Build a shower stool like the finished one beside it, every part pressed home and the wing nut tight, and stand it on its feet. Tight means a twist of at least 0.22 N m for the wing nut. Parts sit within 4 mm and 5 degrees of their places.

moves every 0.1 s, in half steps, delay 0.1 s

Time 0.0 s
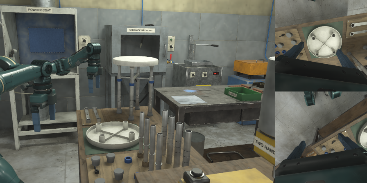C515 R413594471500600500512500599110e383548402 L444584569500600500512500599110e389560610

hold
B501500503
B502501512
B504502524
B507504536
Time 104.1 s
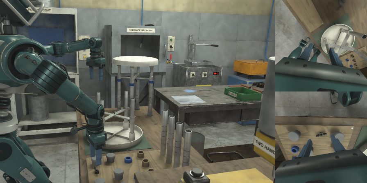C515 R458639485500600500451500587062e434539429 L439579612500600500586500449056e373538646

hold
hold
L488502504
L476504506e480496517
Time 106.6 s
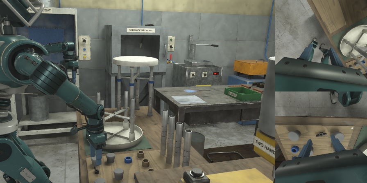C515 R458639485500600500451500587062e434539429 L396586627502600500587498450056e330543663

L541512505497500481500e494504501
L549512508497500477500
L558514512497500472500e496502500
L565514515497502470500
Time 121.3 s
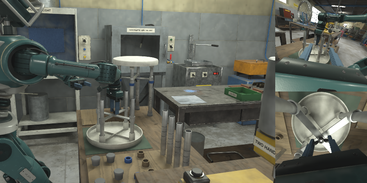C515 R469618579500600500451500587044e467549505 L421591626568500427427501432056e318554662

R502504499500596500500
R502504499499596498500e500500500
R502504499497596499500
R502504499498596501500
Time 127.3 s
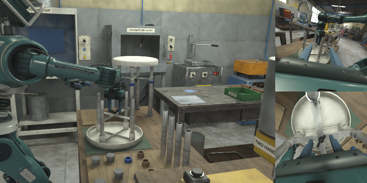C515 R470618579500600499594500465054e466552505 L421591627568500427427501432056e318554662

R500500500500416500500
R498500501500440500500
R500500500500468500500
hold
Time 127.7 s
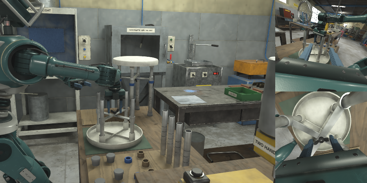C515 R470618579500600499597500526054e467551505 L421592626568500427427501432056e318554662

hold
hold
R500500500500500500460
R500500500500500500460
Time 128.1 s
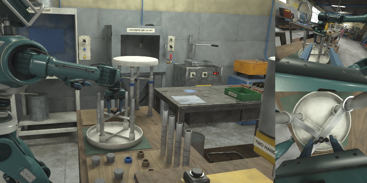C515 R470618579500600499595500531054e467551505 L421592626568500427427501432056e318554662

R500500500500500500460
R498500501500500500490
R498500501500500500490
R500500500501500502490
hold
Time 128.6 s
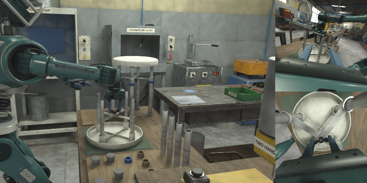C515 R470618579500600499595500531044e467551505 L421592626568500427427501432056e318554662

hold
R500500500500500500500
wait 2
R500502500
R500502500500504500500
R500502500500522500500
R500502500500546500500
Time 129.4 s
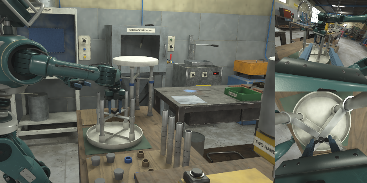C515 R470618579500600499596500528044e467551505 L421591626568500427427501432056e318554662

R500502500500574500500
R500502500500594500500
R500502500500604500500
R500502500500606500500
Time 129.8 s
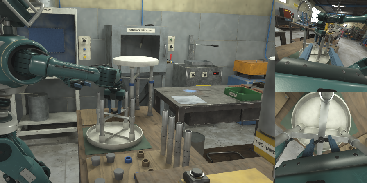C515 R470618579500600499596500472044e466552505 L421592626568500427427501432056e318554662

R500502500499606498500
R500502500499606498500e500500500
R502502499499606498500
R502502499499606498500
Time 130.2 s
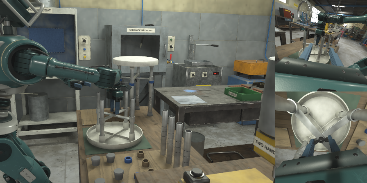C515 R470618579499600500548500412044e466553505 L421592626568500427427501432056e318554662

R502502499499606498500
R502502499499606498500
R502502499499606498500
R502502499497606499500
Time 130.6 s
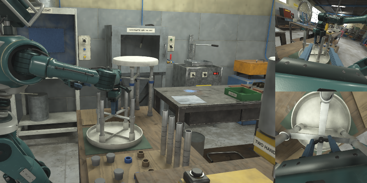C515 R469618579499600500471500404044e466555504 L421591626568500427427501432056e318554662

R502502499497606499500
R500502500499602498500
R499502498499584498500
R501502497500562500500
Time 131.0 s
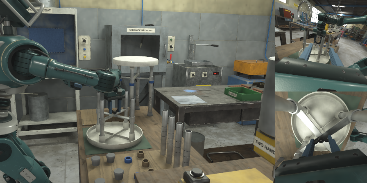C515 R469618579500600500414500450044e465557504 L421591626568500427427501432056e318554662

R501502497498534501500
hold
hold
R499502498500500500514 L500500500
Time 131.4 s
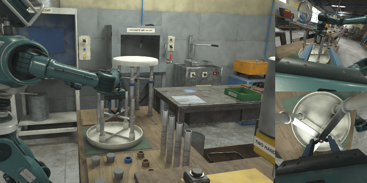C515 R469618579500600500405500469044e465558504 L421592627568500427427501432056e318554662

R499502498500500500510
hold
hold
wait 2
R501500502500496500500
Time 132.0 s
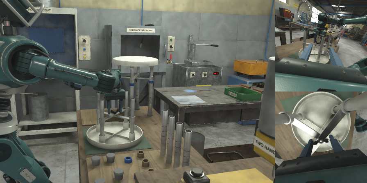C515 R469619578500600500405500469054e465558504 L421592627568500427427501432056e318554662

R501500502500478500500
R500500500500454500500
R500498500500426500500
R500498500500406500500
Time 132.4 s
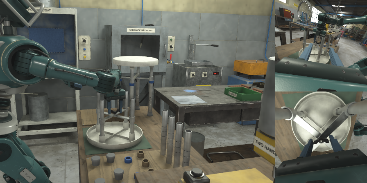C515 R469619579500600500411500454054e465558504 L421592627568500427427501432056e318554662

R500500500500396500500
R500500500500394500500e504484503
R500500500500394500500
R501500502500394500500
